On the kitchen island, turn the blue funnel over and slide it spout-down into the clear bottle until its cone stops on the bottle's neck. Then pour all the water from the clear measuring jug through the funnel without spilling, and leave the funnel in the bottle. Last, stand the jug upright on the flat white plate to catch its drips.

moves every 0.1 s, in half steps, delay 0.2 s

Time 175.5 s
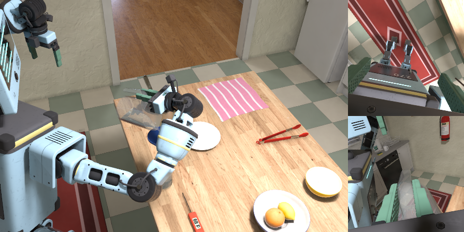C542 R470699498417519552553500585022e479734419 L378690533500600499590500457110e312673548

R502498499502500504500
hold
R502498499
R502498499501500502500
R502498499
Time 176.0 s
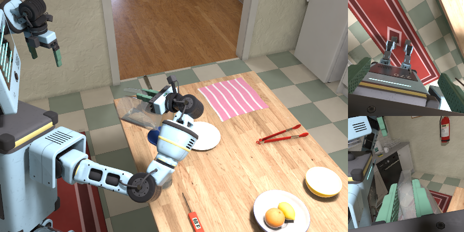C542 R471699498417517552553500585022e479735419 L378690533500600499590500457110e312673548

R501498497
R501496497503500501500
R502496499504500503500
R502498499502500504500
R504500498
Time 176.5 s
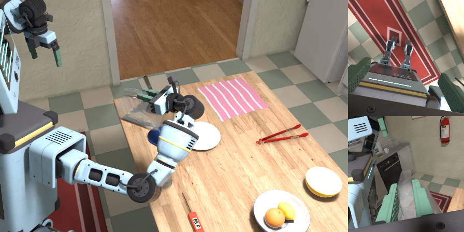C542 R471698497417516553553499585022e479735419 L378690533500600499590500457110e312672548

R504498498501500502500
hold
R502498499501500502500
R502498499502500504500
R502498499
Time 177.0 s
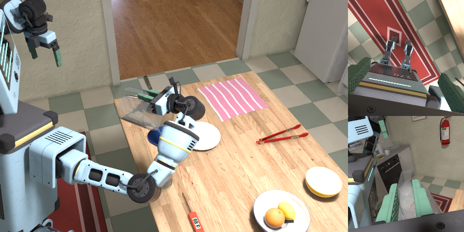C542 R472698497416515553553500585022e479735419 L378690533500600499590500457110e312673548

R501498497
R501498497501500502500
R502498499502500504500
R504498498
hold
